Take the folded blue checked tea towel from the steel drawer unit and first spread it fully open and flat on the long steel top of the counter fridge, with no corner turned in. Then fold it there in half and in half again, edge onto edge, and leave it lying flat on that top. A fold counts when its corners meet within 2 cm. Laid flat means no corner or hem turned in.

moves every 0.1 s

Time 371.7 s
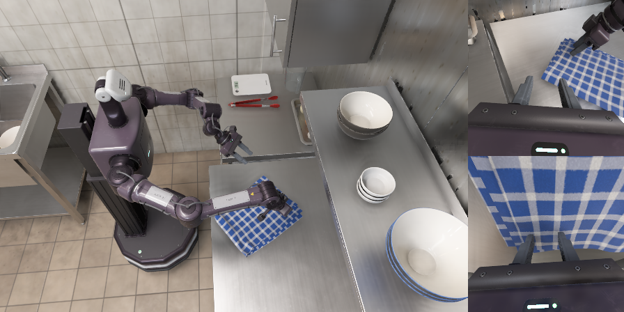C554 R552826417530591529430500572041e457762382 L515797464575556464456500410044e446792556

R498504501
R498505501500500500497
R498505501500500500509
R498499501
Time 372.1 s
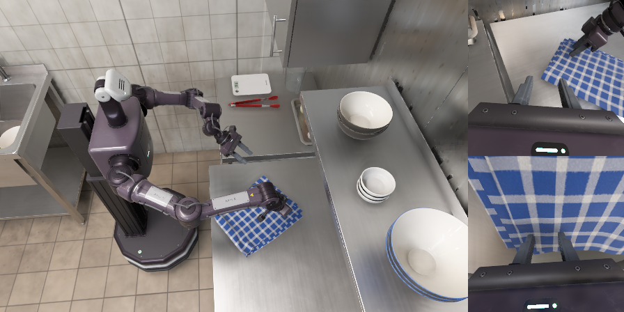C554 R552827417531590529431501572041e457762382 L515797464575556464456500410044e446792556

hold
hold
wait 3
R498499501500500500490
R498499501500500500490
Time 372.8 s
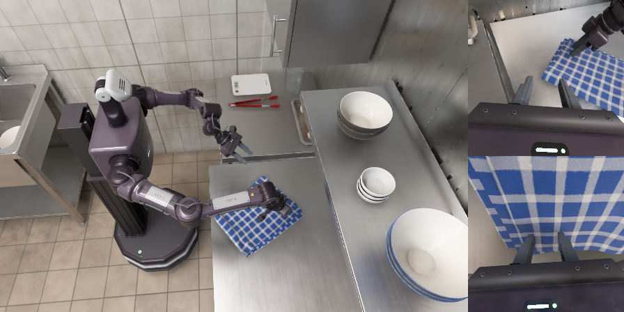C554 R552827417531591529430500572040e457762382 L515797464575556464456500410044e446792556

R498499501500500500490
hold
R498499501500500500490
R498499501500500500490
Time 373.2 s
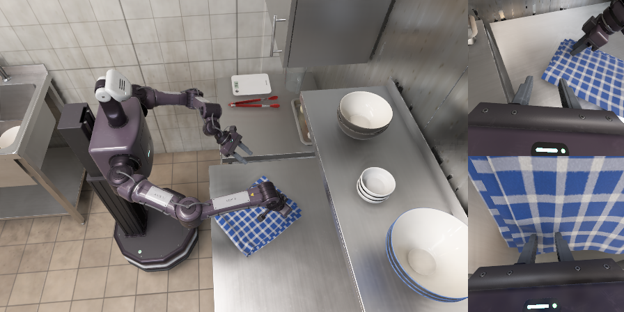C554 R552827417530591529430500572030e457762382 L515797464575556464456500410044e446792556

R498500501500500500490
hold
hold
hold
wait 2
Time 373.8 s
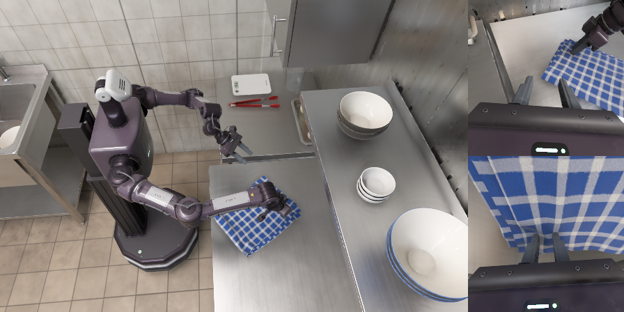C554 R552827417530591529430500572020e457762382 L515797464575556464456500410044e446792556

R498499501500500500490
R498499501500500500490
R499499500500500500494
R498499501500500500495
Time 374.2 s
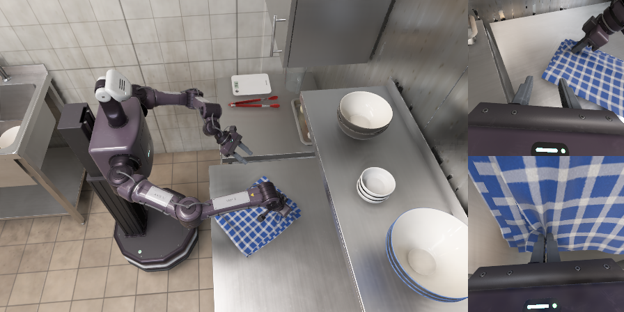C554 R552827417530591530430500572002e457762382 L515798464575556464456500410044e446792556

hold
hold
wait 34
R496489501
R493479501
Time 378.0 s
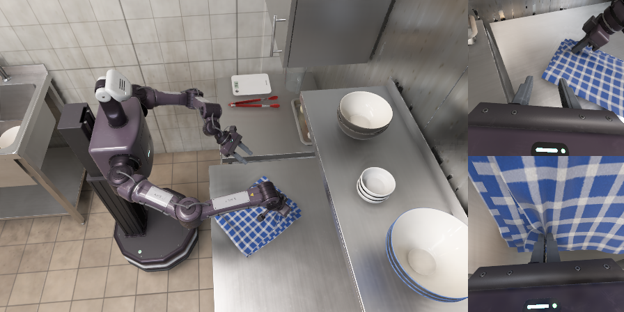C554 R551825417530591530430500572002e457762381 L515798464575556464456500410044e446792556

R491474501
R491474502e498488497
R491474502e497484497
R492477502e497484498
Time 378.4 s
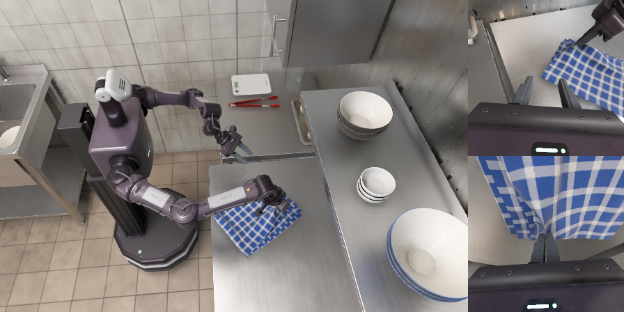C554 R548814417531590529430500572002e455756378 L515797464575556464456500410044e446792556

R495486501
hold
hold
hold
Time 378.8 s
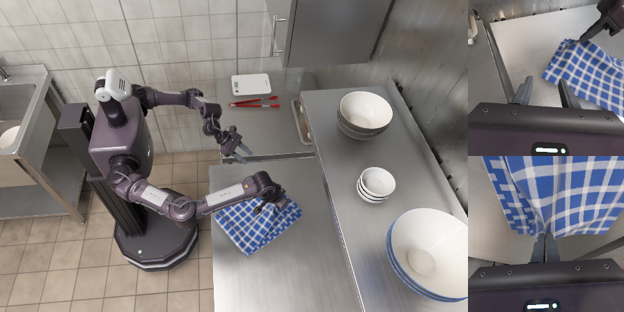C554 R547811417530591530430500572002e454753378 L515798464575556464456500410044e446792556

hold
hold
hold
R480499503e490499485
R462501505e478500469
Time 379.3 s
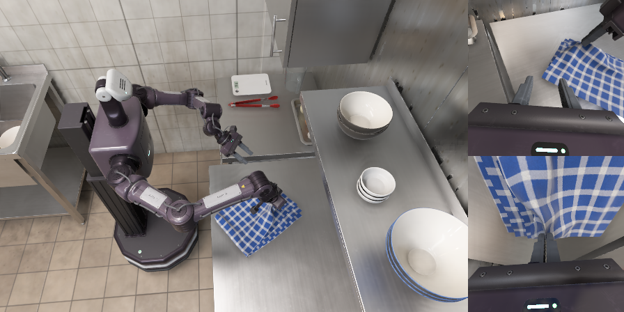C554 R544811418530591529430500572002e452753374 L515798464575556464456500410044e446792556

R456502504
R456503504
R459508505
R464512505500500500508
